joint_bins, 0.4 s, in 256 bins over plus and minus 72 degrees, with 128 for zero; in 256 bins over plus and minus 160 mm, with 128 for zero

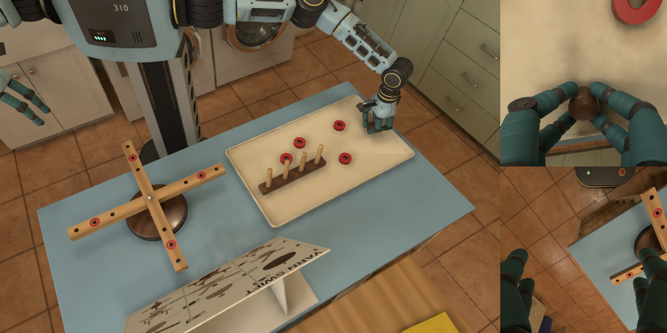R joints 92 43 -64 109 -78 115 159, 411 -156 1106, 0 0 -100, 0 100 0, 112, tips 19 -66 131, 19 66 131, -19 66 131, -19 -66 131. L joints 98 108 -122 53 103 -69 -36, 150 760 824, 0 0 -100, -94 -35 0, 11, tips 19 14 131, 19 -14 131, -19 -15 131, -19 15 131. Torso joints 682. Base. Camera 903 401 1689, -55 -3 -83, -6 100 1

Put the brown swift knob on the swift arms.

128 128 128 128 128 128 128 255 128 128 128 128 128 128 128 128 128 128 128 128 128 128 128 128 128 128 128 0 128 124 128 128 128 128 128 126 128 128 128 128 128 128 128 128
